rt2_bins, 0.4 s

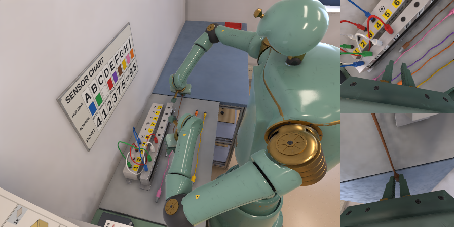R 455 -364 43, 0 -54 -84, 100 0 0, 12. L 413 77 94, 37 -4 -93, -79 -54 -29, 21. Base. Camera 269 549 836, 20 -67 -72, -97 -24 -5

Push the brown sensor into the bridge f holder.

0 128 112 128 128 128 128 254 132 96 123 162 159 102 205 128 128 128
